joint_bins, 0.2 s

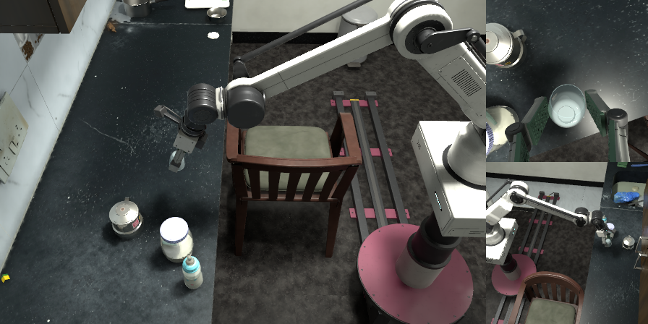R joints -5 48 118 -7 69 18, 913 46 1005, 36 -8 -93, -21 -98 0, 45. Torso joints 355. Camera 711 832 1915, 1 -65 -76, -100 -2 0

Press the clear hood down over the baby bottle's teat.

116 124 133 122 124 141 72 128
